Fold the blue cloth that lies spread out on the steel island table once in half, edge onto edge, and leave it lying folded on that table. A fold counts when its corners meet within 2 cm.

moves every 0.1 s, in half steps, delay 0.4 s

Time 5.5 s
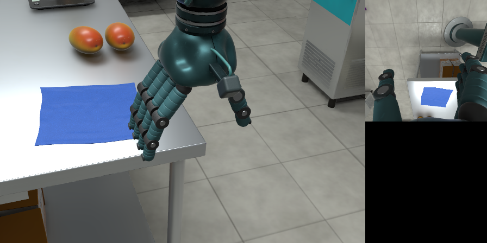C536 R509596378500600500406500466126t500424645i535574647m512574647r488574647l465574647

hold
R495502507500498500500t500503500i500496500m500496500r500496500l500496500
R489504515497494500500t500507500i500493500m500493500r500493500l500493500
R483506526496490501500t500510500i500490500m500490500r500490500l500490500
R475508535496488501500t500510499i500490499m500490499r500490499l500490499
R473514545494484500500t500509499i500490499m500490499r500490499l500490499
R470516555494478500500t500508500i500490500m500490500r500490500l500490500
R470518560496474498500t500507499i500490500m500490500r500490500l500490500
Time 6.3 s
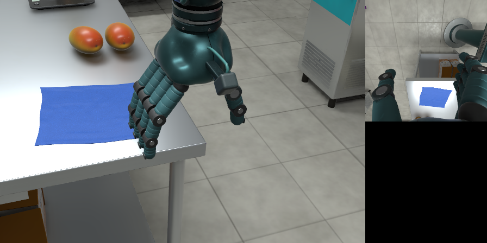C536 R507597381500600499407499463118t500430645i535566647m512566647r488566647l465566647

R468520564497472500500t500507499i500489500m500489500r500489500l500489500
R467522566500472500500t500507499i500488500m500488500r500488500l500488500
R465522570500472500500t500508500i500488500m500488500r500488500l500488500
R463524574502472499500t500509500i500488500m500488500r500488500l500488500
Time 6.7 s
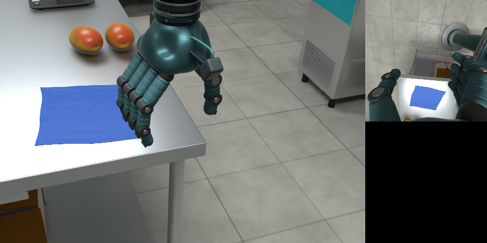C536 R500601392501600494414498449096t500439645i535554647m512554647r488554647l465554647

R460526577503472500500t500510500i500488500m500488500r500488500l500488500
R456528578504472502500t500511500i500489500m500489500r500489500l500489500
R455530579505472503500t500512500i500495500m500495500r500495500l500495500
R450530577505472503500t500511500i500496500m500496500r500496500l500496500
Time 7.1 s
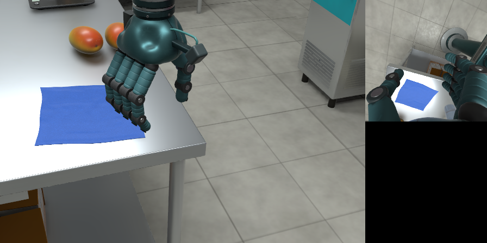C536 R492606406502600493427497432075t500446645i535540647m512540647r488540647l465540647

R451532574507472502500t500511500
R451534574507472505500t500511500
R452534570505474503500t500503500i500498500m500498500r500498500l500498500
R457536566504474502500t500510498i500495499m500495499r500495499l500495499
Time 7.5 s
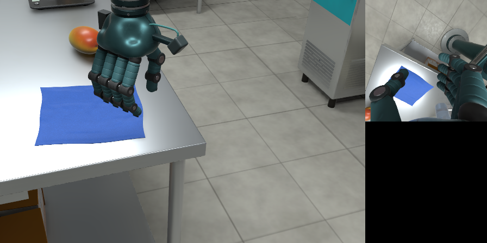C536 R482613423502600496443498418055t500457645i535531647m512531647r488531647l465531647

R458538565503474503500t500502500i500499500m500499500r500499500l500499500
R461542565501474502500t500503499
R464542563501474502500t500501500i500502500m500502500r500502500l500502500
R464546560501472502500i500502500m500502500r500502500l500502500
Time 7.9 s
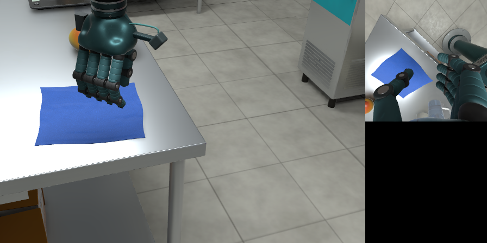C536 R470621440500600499463500407042t500466644i535527646m512527646r488527646l465527646

R466548558502474499500
R466552558502474499500
R468554554500474500500t500501500
R469560550501474502500
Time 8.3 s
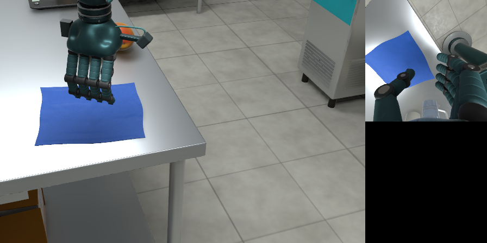C536 R462631454500600500482500402043t500468644i535529646m512529646r488529646l465529646

R473562545501474502500
R479564537500476500500
R484560524502478499500
R491550513502484499500
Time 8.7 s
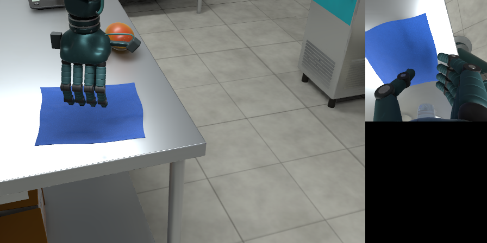C536 R455643465500600500501500400043t500468644i535529646m512529646r488529646l465529646

R495538507500488500500
R498524504500492500500
hold
hold
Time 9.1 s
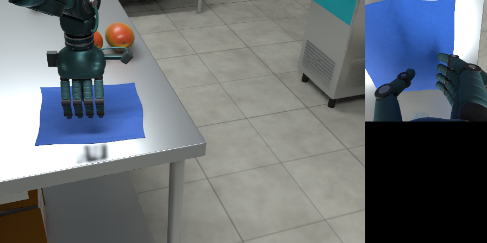C536 R452654470500600500515500401042t500468644i535529646m512529646r488529646l465529646

hold
R503502497
R505504496
R507506496
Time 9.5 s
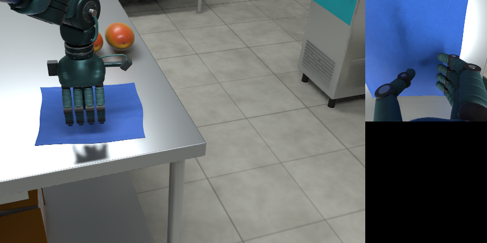C536 R452657470500600500518500402042t500468644i535529646m512529646r488529646l465529646

R507508496501502502500
R507508496
R505508496
R502510499
R500512500
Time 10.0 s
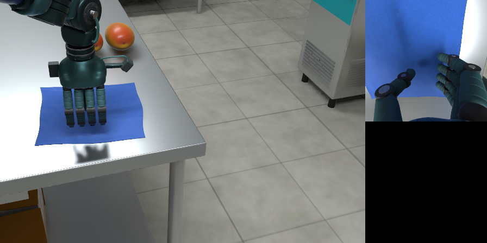C536 R453658469500600500518500402042t500468644i535529646m512529646r488529646l465529646

R500512500
R500512500
R500512500
R500510500
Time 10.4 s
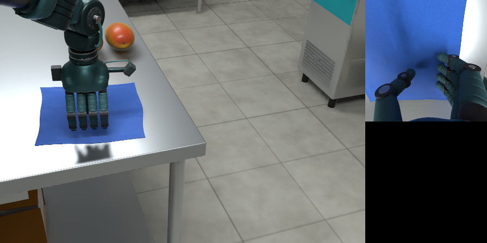C536 R454660469499600500517500402042t500468644i535529646m512529646r488529646l465529646

R500500500
hold
hold
hold
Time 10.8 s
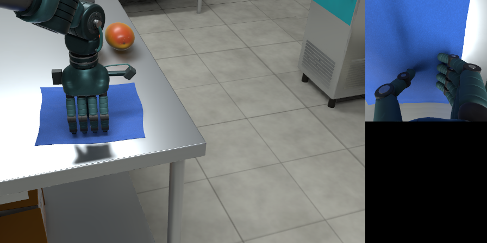C536 R454662469500600500517500402042t500468644i535529646m512529646r488529646l465529646

hold
hold
R502500493500498500500
R504502480500494500500
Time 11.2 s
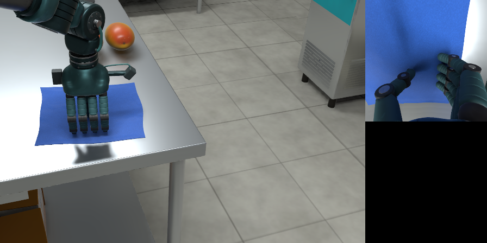C536 R454662469500600500518500402043t500468644i535529646m512529646r488529646l465529646

R507502462500490500500
R511504448500484500500
R513504439500482500500i500500501m500500501
R515504434500484500500
R511504443500488500500r500500501
R507504457l500500501
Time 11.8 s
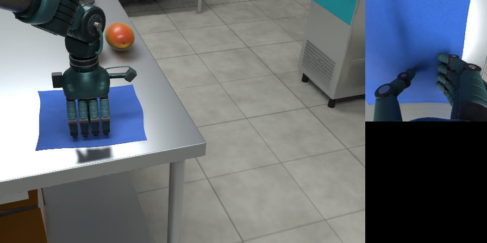C536 R455662463500600500523500403042t500468644i535529646m512529646r488529646l465529646

R505504475m500502501
Ri500502500
R500504497r500502500
Ri500502500m500502500l500501500
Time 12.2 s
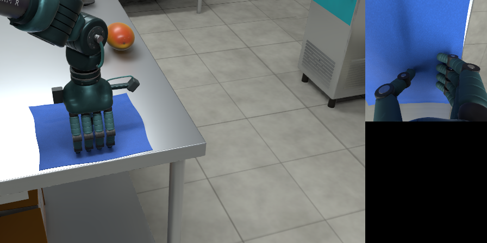C536 R458662451500600500533500406041t500468644i535528647m512527647r488528646l465529646

Rm500503500
Rl500502500
R500494500
R500484500
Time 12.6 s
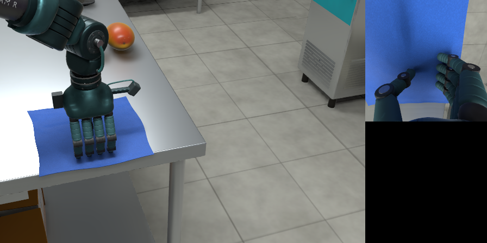C536 R458662449500600500533500406042t500468644i535529647m512528647r488529647l465528647

R505484485m500500501
R517494456i500499500m500499500r500499500l500499500
R528506431508500503500t500501500
R530514421522500507500t500505500i500498500m500498499r500498500l500498500
R523520432540500513500t500502500i500497500m500497500r500497500l500497500
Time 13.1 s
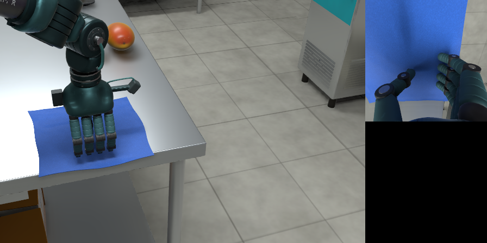C536 R459660448500600500533500406043t500468644i535530647m512531647r488529647l465530647

R512526458555500518500t500502500i500499500m500498500r500499500l500499500
R507528478565500523500t500500501m500499500
R500524494566500525500t500503500i500497500m500497500r500497500l500497500
R500514503560500520500t500502500i500499500m500499500r500499500l500499500
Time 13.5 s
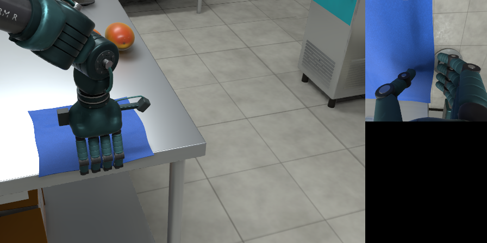C536 R464662433494599516533517407039t500471644i535528647m512529647r488528647l465528647

R501506504539500511500t500501500
R500500506518500506500t500503500i500497500m500497500r500497500l500497500
R497496505501500502500t500505500i500495500m500495500r500495500l500495500
R498496504492500499500t500507500i500495500m500493500r500493500l500495500
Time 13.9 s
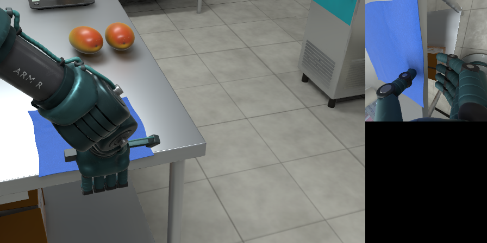C536 R465667432480580557527560425036t500472644i535526647m512526647r488526647l465526647

R498494507482500494500t500505500i500495500r500495500l500495500
R498492507474500491500t500506500i500495500m500495500r500495500l500495500
R497488508463500487500t500505500i500495500m500495500r500495500l500495500
R497488508454500484500t500505500i500495500m500495500r500495500l500495500
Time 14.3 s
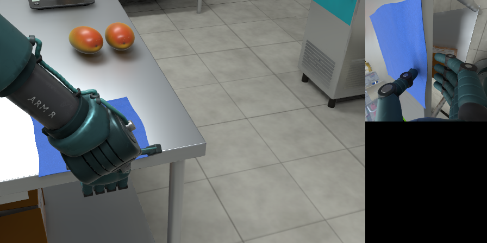C536 R465666433478577561525564428028t500475644i535522647m512522647r488522647l465522647

R496488511446498480500t500505500i500495500m500495500r500495500l500495500
R498488513443500480500t500505500i500495500m500495500r500495500l500495500
R496490511443500480500t500505500i500495500m500495500r500495500l500495500
R496494511445500482500t500505500i500495500m500495500r500495500l500495500
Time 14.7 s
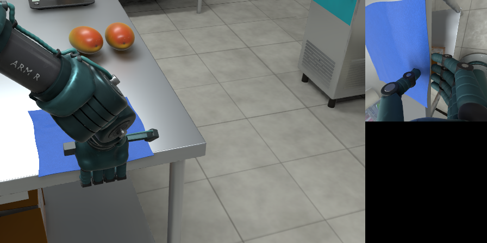C536 R464664434486591539530542414017t500480644i535517647m512516647r488516647l465517647

R495498512449500483500t500505500i500495500m500494500r500495500l500495500
R493498517452500484500t500505500i500495500m500494500r500495500l500495500
R491498526453500482500i500494500m500494500r500495500l500495500
R487498537454500484500t500504501i500494500m500494500r500495500l500494500
